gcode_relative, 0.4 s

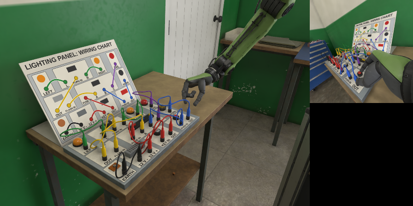R 221 -384 903, 44 59 -67, 86 -50 12, 11, tips 15 29 124, 15 66 125, 7 44 74, -10 40 66. Camera 616 352 1332, -28 -84 -47, -95 32 1

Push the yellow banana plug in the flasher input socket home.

G91 G1 X-9.1 Y-16.6 Z45.7 A3.3 B-0.7 C7.8 S11.0
